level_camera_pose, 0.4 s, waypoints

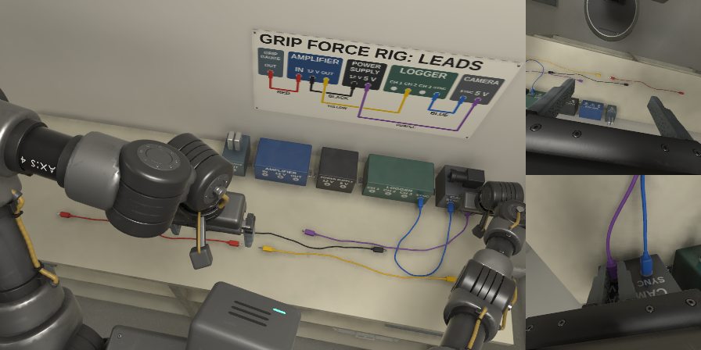R 583 1187 521, 5 97 24, -98 0 18, 13. L -86 688 264, 0 100 0, -98 0 18, 110. Base. Camera 1235, 0 88 47, 100 1 0
R646797380505597524402500518013 L479672316500600500402500518110 B500500500

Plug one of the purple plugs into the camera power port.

R646797384505597525402500518008
